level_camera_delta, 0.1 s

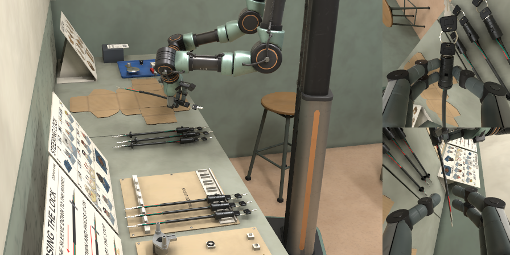R -117 615 1860, -26 28 -92, -20 -95 -23, 16, tips 0 -17 145, 12 16 147, -12 16 147. L -43 656 1700, 15 80 58, -41 58 -70, 15, tips 0 17 145, 12 -16 146, -12 -16 146. Base. Camera 804, 0 41 91, 100 -1 0

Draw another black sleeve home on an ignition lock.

R485496510501512513500t500500500i500501500m500500500 L510511447490489499485t500479490i500517493m500519492 B500500500
